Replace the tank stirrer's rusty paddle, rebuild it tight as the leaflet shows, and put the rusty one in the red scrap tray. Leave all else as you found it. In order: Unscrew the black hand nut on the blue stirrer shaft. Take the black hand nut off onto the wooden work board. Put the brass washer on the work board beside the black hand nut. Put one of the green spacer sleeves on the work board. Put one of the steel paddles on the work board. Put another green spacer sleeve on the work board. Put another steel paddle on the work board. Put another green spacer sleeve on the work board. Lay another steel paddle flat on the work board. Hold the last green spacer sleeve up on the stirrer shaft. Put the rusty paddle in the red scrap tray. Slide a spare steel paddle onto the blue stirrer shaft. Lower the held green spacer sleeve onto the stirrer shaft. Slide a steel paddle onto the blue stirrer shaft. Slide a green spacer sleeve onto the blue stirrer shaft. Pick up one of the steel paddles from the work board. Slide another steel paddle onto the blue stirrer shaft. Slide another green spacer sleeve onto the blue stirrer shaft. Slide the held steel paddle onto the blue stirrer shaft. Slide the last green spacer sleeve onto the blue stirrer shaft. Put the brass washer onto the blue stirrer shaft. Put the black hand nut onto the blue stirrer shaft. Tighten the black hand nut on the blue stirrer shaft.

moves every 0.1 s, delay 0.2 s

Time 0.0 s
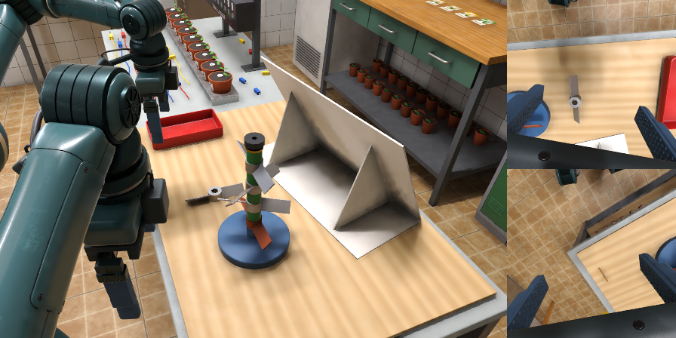C539 R464601322498600498493501600110e450577253 L452618423501600495494505600110e382561452

hold
R500498500 L500498500
R500493500e500493500 L500493500e500493500
R500486500e500486500 L500486500e500486500
R500480500e500480500 L500480500e500480500
R500476500e500477501 L500476500e500478499
R500474500e500476501 L500474500e500477499
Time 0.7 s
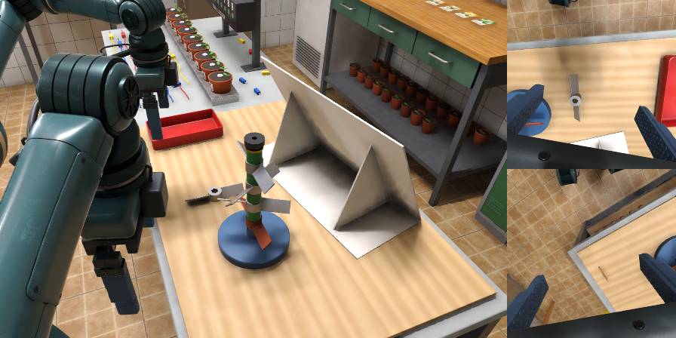C539 R464595322498600498493501600110e450572253 L452613423501600495494505600110e382556452

R500475500e500477501 L500475500e500477499
R500479500e500479500 L500479500e500479500
R500480500e500479500 L500480500e500479500
R500480500e500479500 L500480500e500479500
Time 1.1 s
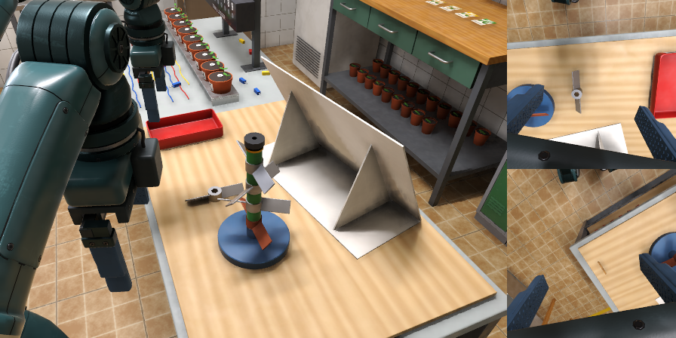C539 R464586322499600498493501600110e450562254 L452604423501600495494505600110e382547451

R500479500e500479500 L500479500e500479500
R500480500e500480500 L500479500e500480500
R500480500e500480500 L500480500e500480500
R500481500e500480500 L500481500e500480500
